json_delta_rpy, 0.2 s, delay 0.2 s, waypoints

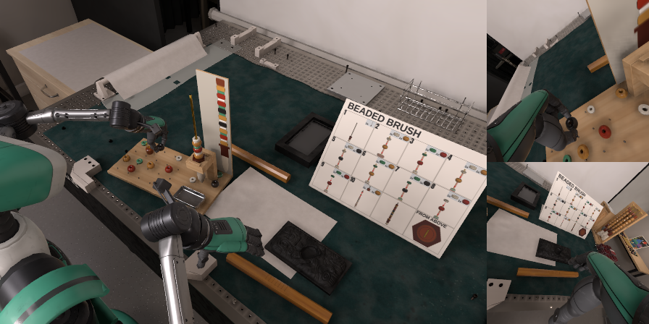R 382 -311 1034, 0 0 -100, 92 -38 0, 96, tips 15 -12 123, 21 106 124, 4 106 125, -13 107 122, -28 104 102. L 577 184 894, 0 0 -100, -97 -25 0, 12, tips 15 -28 124, 15 -64 125, 7 -45 63, -10 -42 56, -22 -41 51. Base. Camera 116 -598 1706, 52 47 -72, 66 -75 -1

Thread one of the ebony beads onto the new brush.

{"right": {"position": {"x": -0.1, "y": -0.3, "z": -0.9}, "rotation": {"roll": 0.1, "pitch": 0.0, "yaw": 0.2}}, "left": {"position": {"x": -2.0, "y": -27.4, "z": 95.1}, "rotation": {"roll": 0.1, "pitch": 0.1, "yaw": -6.1}, "grip": 0.00, "thumb": {"thumb_x": 1.0, "thumb_y": -11.7, "thumb_z": -2.9}, "index": {"index_x": 1.5, "index_y": 10.4, "index_z": -3.0}, "middle": {"middle_x": 0.0, "middle_y": 0.0, "middle_z": -0.1}, "ring": {"ring_x": -0.2, "ring_y": 0.8, "ring_z": 1.0}, "little": {"little_x": 0.3, "little_y": 0.0, "little_z": 0.0}}, "base": {"forward": 0.0, "left": 0.1, "turn_left": 0.0}}
